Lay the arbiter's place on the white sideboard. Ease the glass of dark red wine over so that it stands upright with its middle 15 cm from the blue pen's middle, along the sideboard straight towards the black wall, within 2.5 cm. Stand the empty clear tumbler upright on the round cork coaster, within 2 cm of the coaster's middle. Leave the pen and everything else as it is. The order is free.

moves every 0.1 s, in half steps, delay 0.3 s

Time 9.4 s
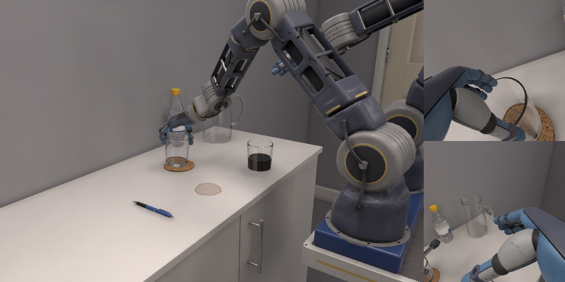C518 R551536515424562519524500597080t513490603i518589604m503589605r489590602e650480447 L477592529489594531598516488071t513504605i519420605m503420605r489426602e538498457

L502496499500500500500
hold
hold
hold
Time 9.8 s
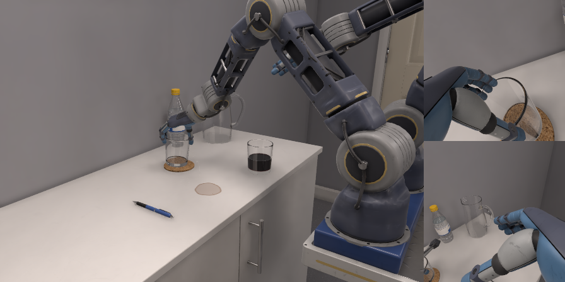C518 R551536515424562519524500597080t513490603i518589604m503589605r489590602e650480447 L477592529489594531598516488071t513504605i519420605m503420605r489426602e538498457

R507498512500506500500 Lt500464500i499523500m500512500r501505500
R515498531500512500500 L501498497t500486502i499509501m500504500r500502500
R524500553500520500500 Lt500501499i500499500m500499500r500499500
R536500570500528500500 Lt500503499i500497500m500497500r500497500
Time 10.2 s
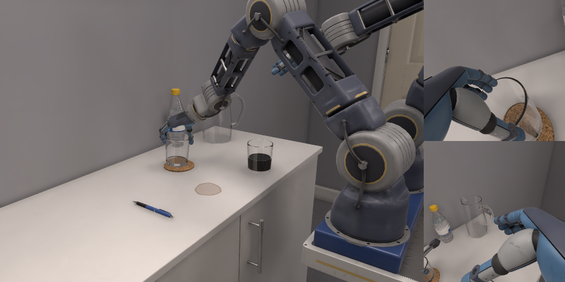C518 R551536516424562520525500597080t513490603i518589604m503589605r489590602e650480447 L477592529489594531598516488071t513504605i519420605m503420605r489426602e538498457

R550498577500532500500 L502494499501500502500t499504498i500496500m500495500r500495500
R559498577501534502500 L504484498t504514493i500483494m500484495r500479497
R572498572500534500500 L511460500t501514494i499483493m500486496r500481496
R583498563502534499500 L522438500t500507497i499489495r500486496
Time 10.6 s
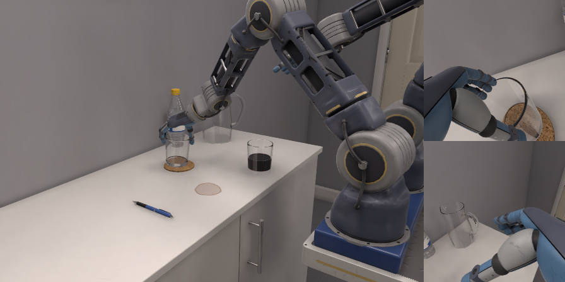C518 R557536529428562532541500591080t513490603i518589604m503589605r489590602e645479448 L477592529489594531598516488077t513507604i518417605m503417605r489423602e538498457

R590498553502534499500 L553440502498504501500t499500500i500499499m500498499
R591500546500532500500 L586458503498506501500t500498501i500503501
R593498541500532500500 L600474499499506498500
R591498535500532500500 L604486495499508498500
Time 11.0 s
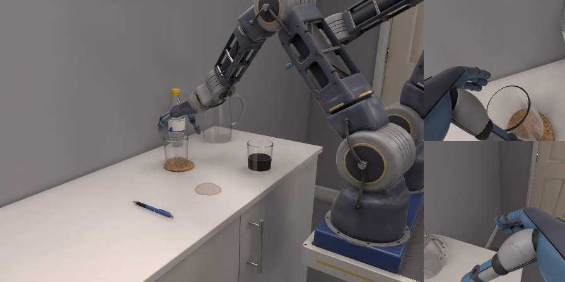C518 R576536546440562552565500576080t513490603i518589604m503589605r489590602e640478448 L483581529488594531598517486081t513519599i518401599m503403601r489403598e545492453

R581498527500528500500 L604492489499508498500t499500500
R566500518502524499500 L602496485499508498500
R548498510502516499500 L602500479499508498500
R533498506500510500500 L601504473499508498500
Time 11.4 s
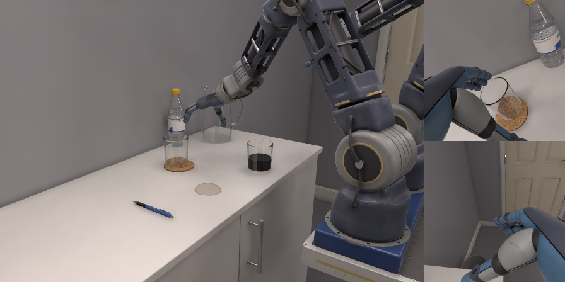C518 R594536554452562562579500561080t513490603i518589604m503589605r489590602e640478447 L503578529490594531597516482081t514517600i518403600m503403601r489403598e553487450

R516498502 L597508468499508498500
R506500498500502500500 L592512466499508498500
R501498497 L579514467499508498500
L563512469500506500500
